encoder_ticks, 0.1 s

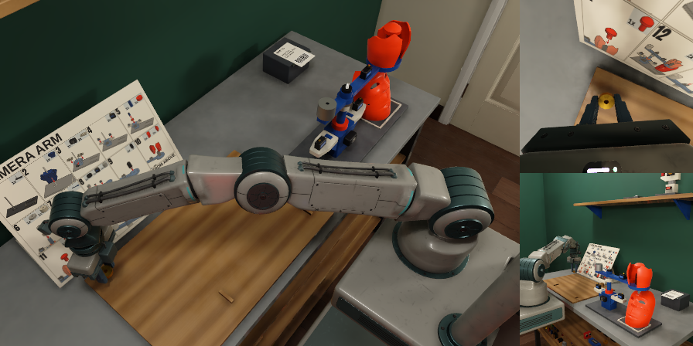R joints -38 73 18 32 -18 76 19, 592 488 51, -1 1 -100, 47 -88 -1, 28. Torso joints 501. Base. Camera 50 613 946, 39 -49 -78, -78 -63 0
1621,2883,2258,2415,1847,2912,2265,28,501,0,0,2048

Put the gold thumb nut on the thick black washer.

1619,2873,2258,2396,1850,2941,2262,0,501,0,0,2048
